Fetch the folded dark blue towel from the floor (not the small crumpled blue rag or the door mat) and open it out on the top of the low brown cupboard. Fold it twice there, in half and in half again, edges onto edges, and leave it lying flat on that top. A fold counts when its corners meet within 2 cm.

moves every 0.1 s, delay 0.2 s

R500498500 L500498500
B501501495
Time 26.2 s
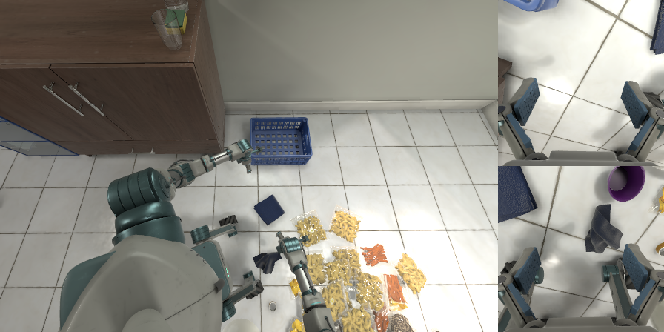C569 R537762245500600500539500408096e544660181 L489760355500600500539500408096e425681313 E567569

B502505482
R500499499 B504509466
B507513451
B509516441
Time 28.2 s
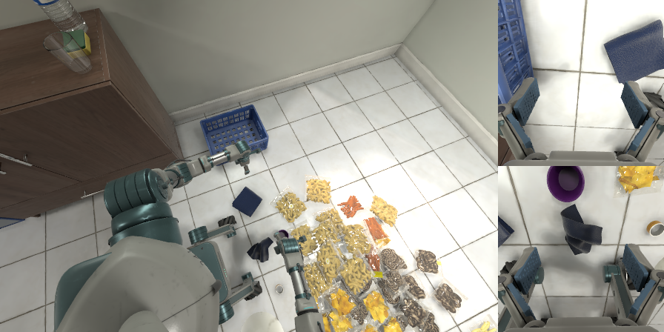C569 R533762244498600499539500408096e537664176 L485760354499600500539500408096e422679313 E567569

R505505501501500498500e464538495 L505504502e501508509
R506498501e472521500 L505497502500500498500e502501506
R504496500500500498500e486507503
L499499499500500500500
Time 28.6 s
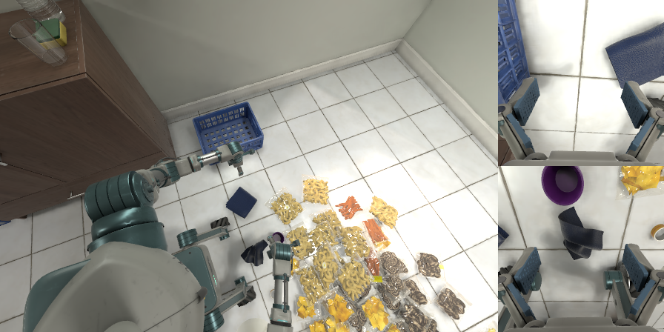C569 R525758240498600500539500408096e513675166 L478755350499600500539500408096e412675313 E567569

hold
R499499500
L499499494500504500495
L499500485500510500500
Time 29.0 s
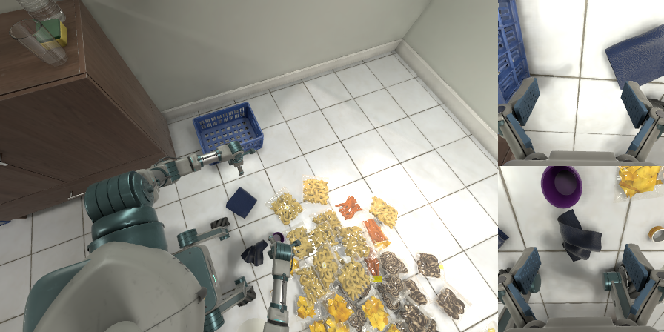C569 R527758240499600499539500408096e510678167 L479756351500600500539500408096e412675313 E567569

L500501478500514500491
L501502476500515500500
L500502476500515500495
L500502477500515500500
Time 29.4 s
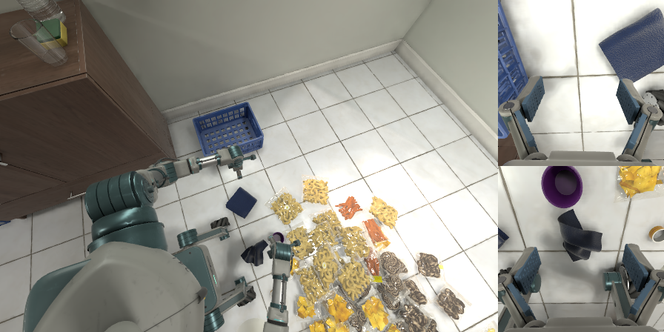C569 R526758241500600499539500408096e510678167 L479756344500600500524500403087e410675313 E567569

L500502477500515500495
L500502477500515500500
L500503475500516500495
L500506471500517500500
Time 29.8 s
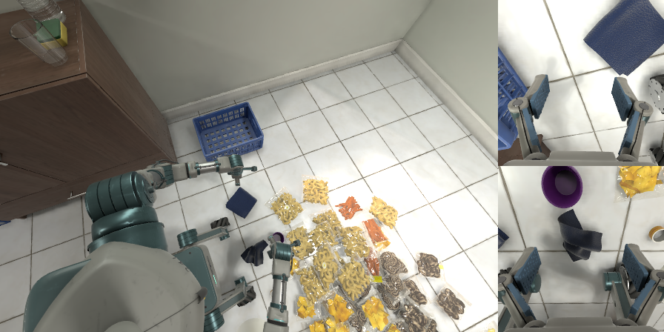C569 R526758241500600499539500408096e510678167 L479758334500600500501500400076e408675311 E567569

L500508469500517500494
L500509469500517500500
L500509469500517500494
L500508469499518500500
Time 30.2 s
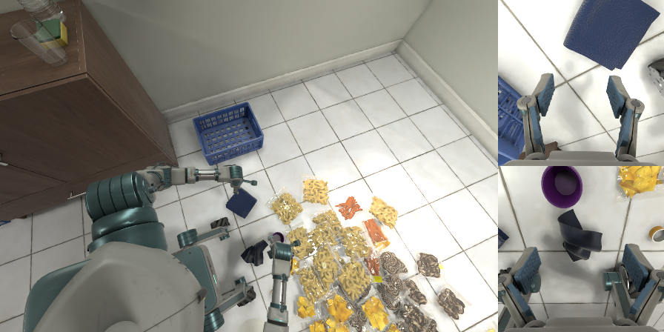C569 R526758241500600499539500408096e510678167 L479762321500600500476500403065e406676309 E567569

L500506476499514500500
L500502489
L500499497
hold
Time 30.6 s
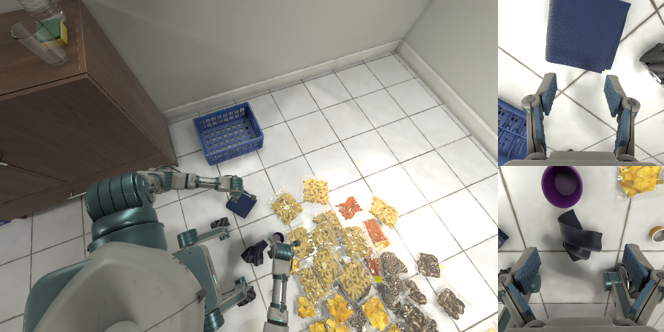C569 R526758241500600499539500408096e510678167 L479765310499600500455500411059e407677307 E567569

L500498500
hold
hold
L500497500
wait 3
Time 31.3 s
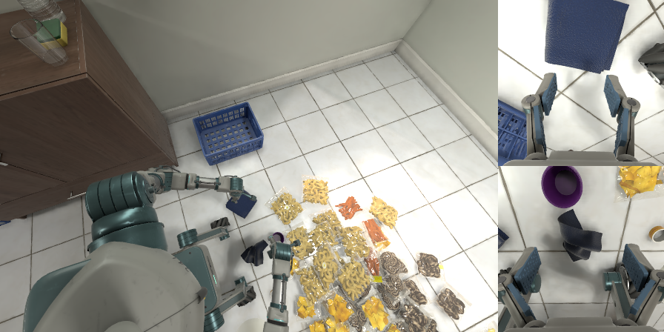C569 R526758241500600499539500408096e510678167 L479765310500600500455499411059e406677307 E567569

L498513492501504500500
L496528485501507500500
L495533482500507500500
L495532483500507499500
L495532483500507499500
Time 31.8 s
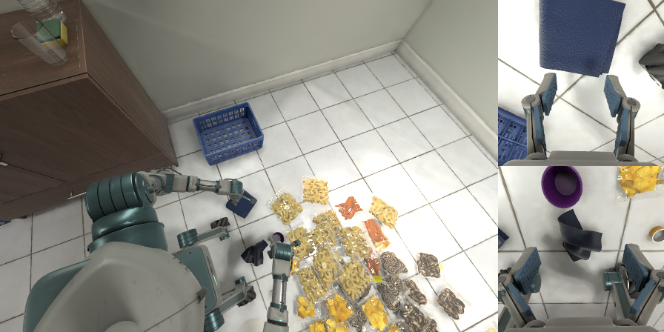C569 R526758241500600499539500408096e510678167 L478772307499600500451500413059e408678305 E567569

L495530483500507500500
L497517490
L499504497
hold
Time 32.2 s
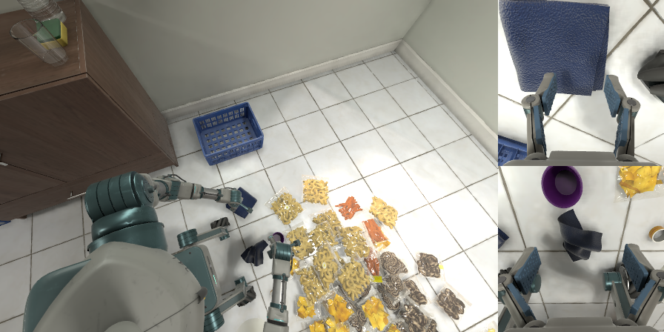C569 R526758241499600499539500408096e510678167 L476788299499600500441499419059e415682298 E567569

hold
L497510498507500496500
L495520496512499492500
L496514495508500493500e500503488
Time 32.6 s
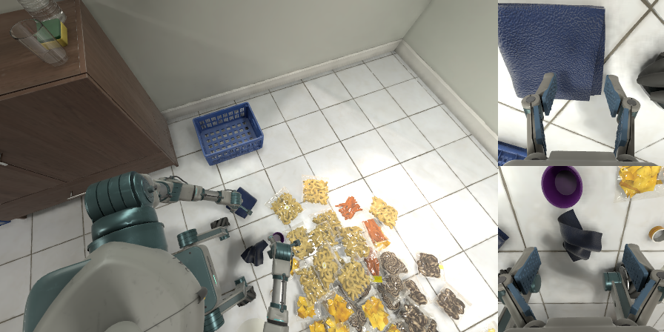C569 R526758241500600499539500408096e510678167 L476790299502600504441504419059e415682297 E567569

L499503498503500497500e503499504
L500499501501500499503e505497511
L498507500505500497500e505501499
L496517497511499493500e506506480
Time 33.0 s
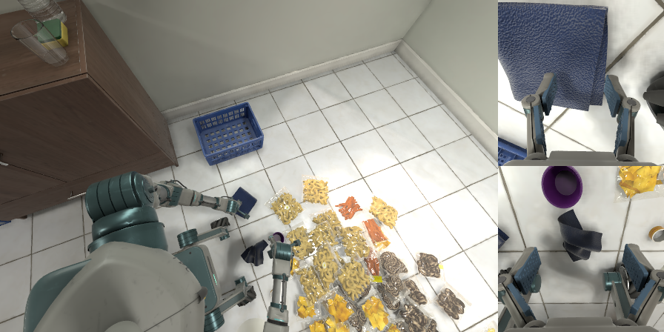C569 R527758241500600499539500408096e510678167 L475794298508599511442514420059e415683295 E567569

L495520495509499493500e509507475
L497515497e513504484
L499507499e511502493
L499502499501500500500e506501497
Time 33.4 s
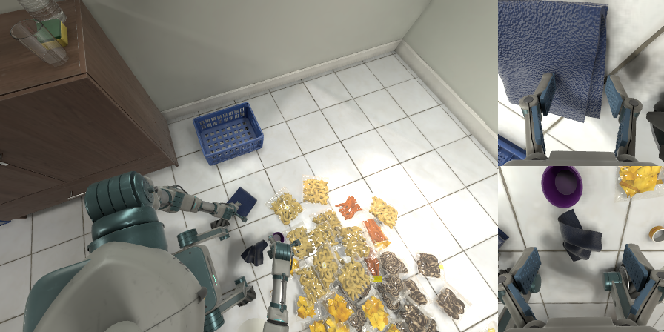C569 R526758241500600499539500408096e510678167 L474802297516596521444526421062e417684290 E567569

hold
L500500500
hold
L501498501497500503500
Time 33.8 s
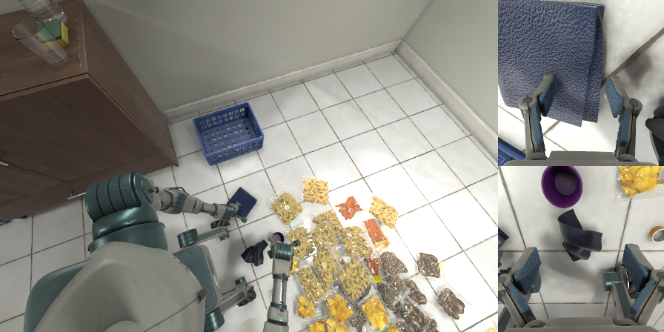C569 R526758241499600499539500408096e510678168 L474803297516596522444527421062e419685289 E567569

L501496502491500507500
L501494501487500509500
L500494501486500509490
L501494502490500507500
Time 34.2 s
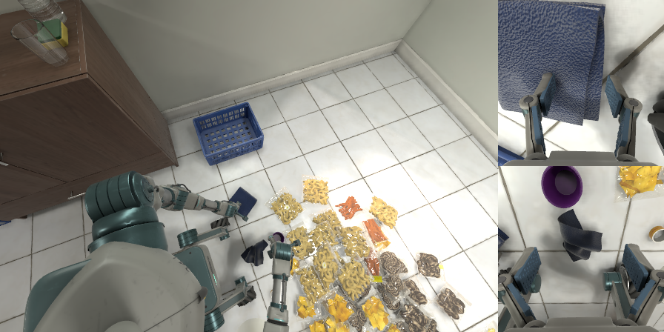C569 R526758241499600499539500408096e510678168 L474802297509599513443516420062e420684291 E567569

L503495503496500503482
L502496503496500503500
L503495504492500506490
L504495505492500506500
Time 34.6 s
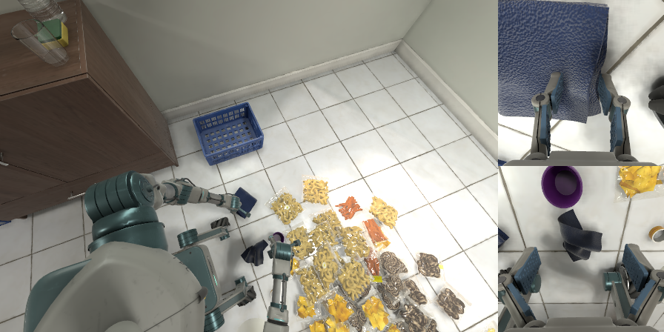C569 R527758241500600499539500408096e510678168 L475801298501600502442502419043e424683297 E567569

L503495505493500505490
L503496504
L503497504501500499490
L502498504503500498500
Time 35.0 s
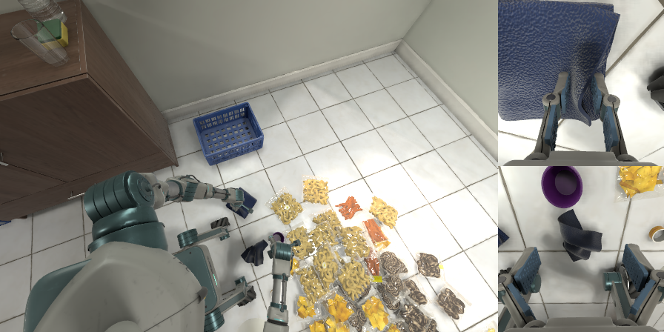C569 R526758241500600499539500408096e510678167 L476799300493599491442489419025e430682300 E567569

L502498503504500497491
L503498503504500497492
L502498504503500498495
L502498503503500498495
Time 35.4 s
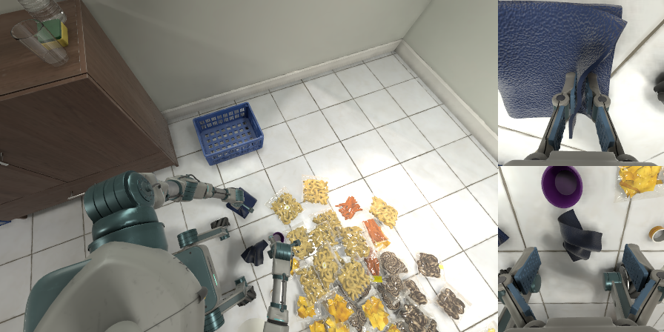C569 R526758241500600499539500408096e510678167 L477799301497600495442494419009e429682300 E567569

hold
hold
R505490491 L507488499500500500500
R509481483501500499500 L515477497
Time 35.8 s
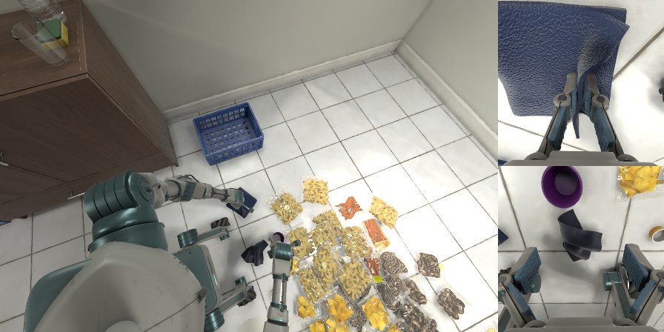C569 R526758241500600499539500408096e510678167 L478799302499600498442498419007e428682300 E567569

R511478480 L518472495
R510479480500500499500 L518472493
R511479481500500499500 L523471484500498500500
R510479480501500499500 L527470474501496500500
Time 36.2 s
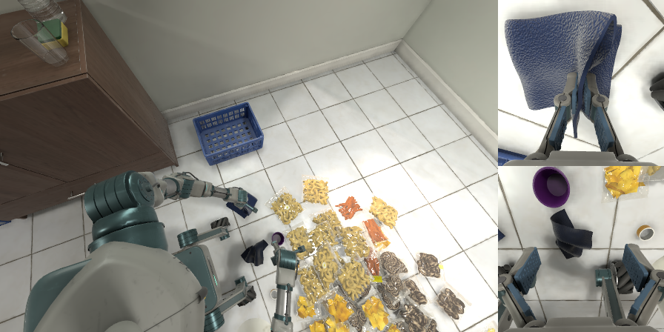C569 R530751234501600500539500408096e512676160 L484790301498600498442498419007e426681303 E567569

R510479480501500499500 L529469470501495499500
R510479480500500499500 L530469469501495499500
R511479481500500499500 L530469470501495500500
R511479481e509489481 L530469469501496500500
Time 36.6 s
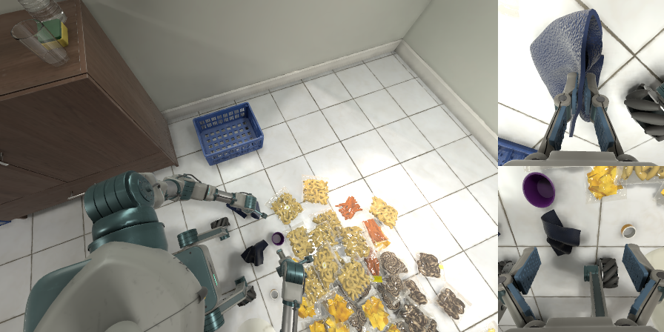C569 R535742226503600501539500408096e514673150 L496777290499600499447499415006e427682301 E567569

R510479481500500499500e509488481 L529469469501496499500
R510479480 L529470470501495499500
R511479480500500499500 L529473473500494500500
R511479481501500499500 L528476475500494500500
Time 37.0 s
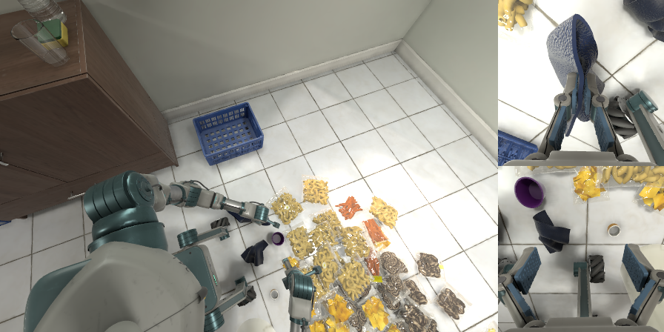C569 R540732216504600502539500408096e518667139 L510763276500600500454500411006e436684293 E567569

R510479481 L527477476500495500500
R510479481500500499500 L527477476500495500500
R511479481500500499500 L527477477500494500500
R511478481500500499500 L527477477500494500500
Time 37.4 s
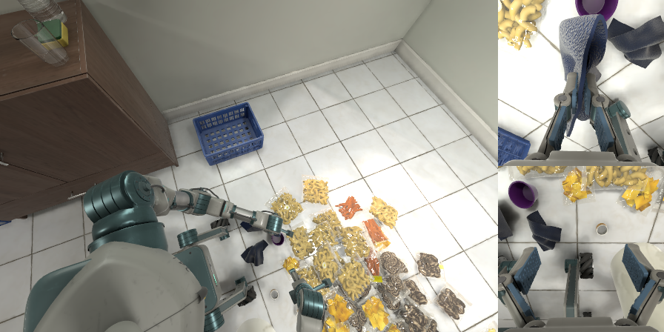C569 R544724209505600503539500408096e519663132 L521754266500600500460500408006e444683288 E567569

R510478481500500499500 L527477477500494499500
R510479481500500499500 L526475478500494499500
R510479481500500499500 L521464485500493499500
R510478481500500499500 L515453492500491499500
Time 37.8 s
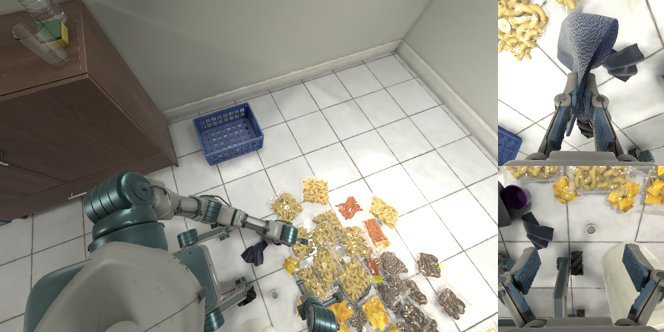C569 R550714200507600503539500408096e520655122 L534743255500600500469500405006e458680278 E567569

R511478481500500499500 L513448496500489499500
R510479481501500499500 L512447497500489499500
R510479481e503479484 L512447496500490499500e519491495
R510478481500500499500 L512448496500490499500
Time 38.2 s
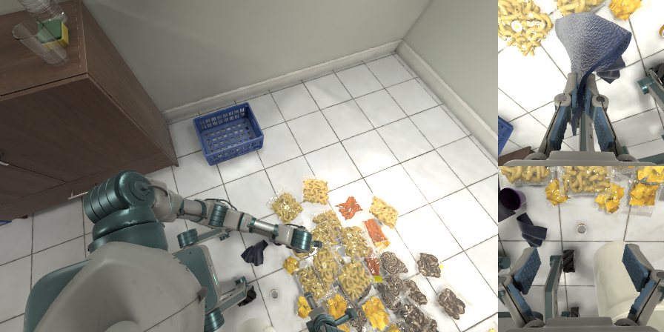C569 R554707192509600504539500408096e521650117 L540725253501600501481501402006e462679275 E567569

R507476485 L513448496501490499500
R503476491500500499495 L512448496501490499500e528482507
R499477497500500498500 L508454499500492499500e533475543
R496479501 L503462504500494499500e532470557
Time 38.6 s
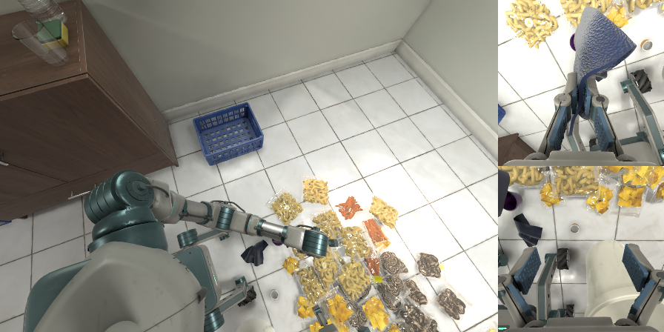C569 R557697185510599505539500408096e521640109 L545702251503600501496501400006e470674273 E567569

R496480503500500499497 L500466506499495500500e527468549
R495476504501500499500 L499459505499494500500e527462542
R493473504501500499497 L499451506499493500500e528455538
R493471505500500499500 L500447506499493499500e526452532
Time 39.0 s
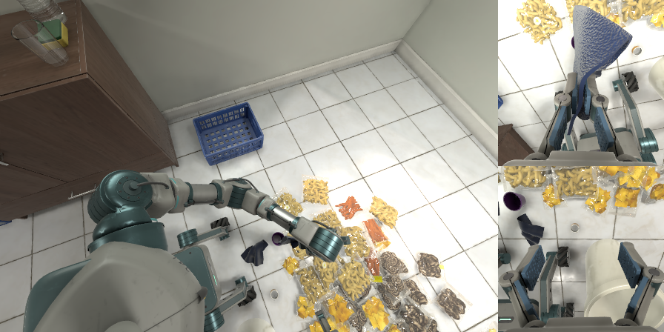C569 R556688185512599505540500408088e522637108 L547685252505600502505502400006e482663291 E567569

R493470505500500498496 L501447506499493499500e523451526
R492470505 L500448506499493500500e520451521
R493471504501500499497 L500447505499493500500e517451517
R493471504501500499500 L501446505499493499500e515452514
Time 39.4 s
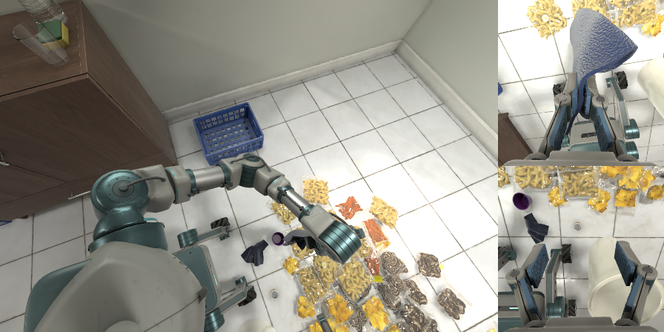C569 R553676187514599506540500408081e524634108 L547663254506600503515502401006e493643306 E567569

R493470504500501499497 L501446506500493499500e512452511
R493470506500500498500 L500447506500493499500e509453509
R492470506501500498497e512487506 L500447505499493499500e506450508
R492471505501500499500e513478503 L500447505499493499500e502446508
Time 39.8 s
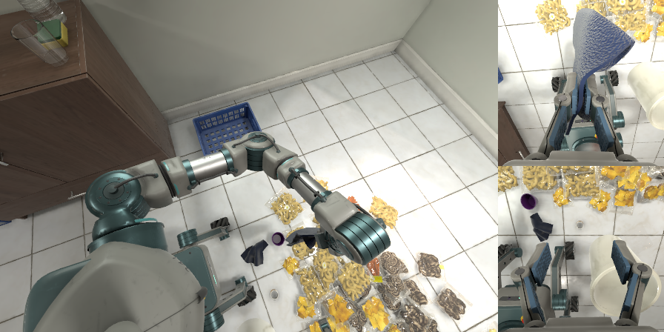C569 R550662190517598507539500408074e528631111 L547637256508600504526502403006e500616313 E567569

R493470504500500499497e513476503 L500446505500493499500e498441506
R493470504500500499500e512477504 L500447506500493499500e495440505
R493472505501500499500e511478504 L500449505499493499500e491444502
R495482504e507486503 L499467503499495499500e494465500
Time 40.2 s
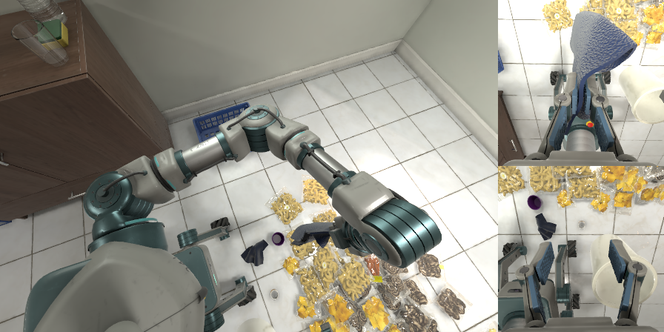C569 R548651191519598508539500408068e533624111 L548618258509600504534501406006e501597316 E567569

R498492501 L499487502
hold
hold
hold
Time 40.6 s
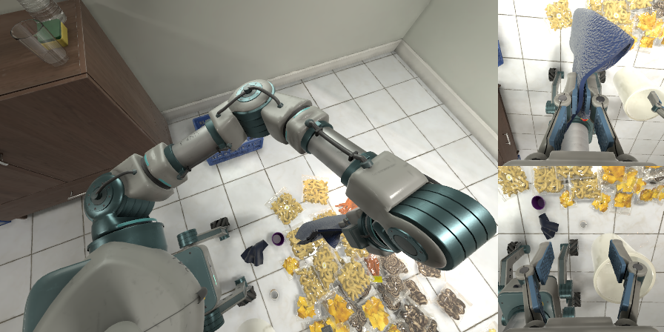C569 R546645192519598509539500408068e535617112 L548607259509599504539500408006e498580316 E567569

hold
R499498501 L498499500
R498497501
hold
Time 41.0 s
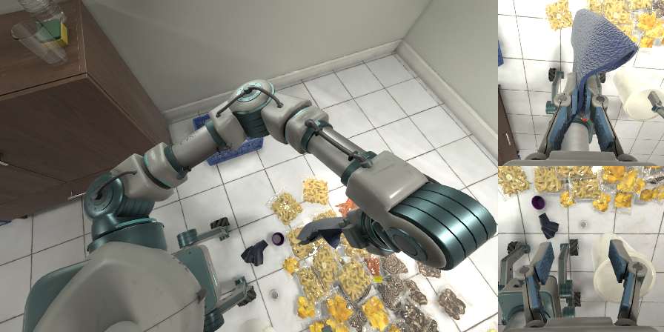C569 R546645192519598509539500408068e535617112 L548607259509599504539500408006e498581317 E567569

hold
hold
hold
hold
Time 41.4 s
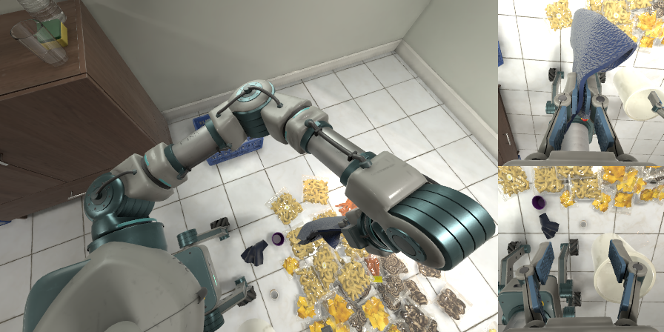C569 R546645192519598509539500408068e536617112 L548607259509599504539500408006e498581317 E567569

L498498500
R499495500 L498496500
R499491500500500499500e499498502 L498491500e501499496
R499487501e497494502 L498486500501499499500e500496495
